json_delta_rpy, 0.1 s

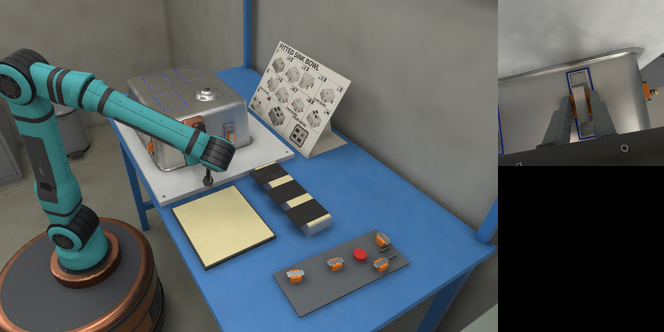R 428 -278 63, 20 83 -52, -97 24 1, 23. Base. Camera -126 -1105 794, 55 56 -63, 71 -70 0

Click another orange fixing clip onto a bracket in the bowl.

{"arm": {"position": {"x": 1.2, "y": 1.8, "z": -0.2}, "grip": 0.17}}
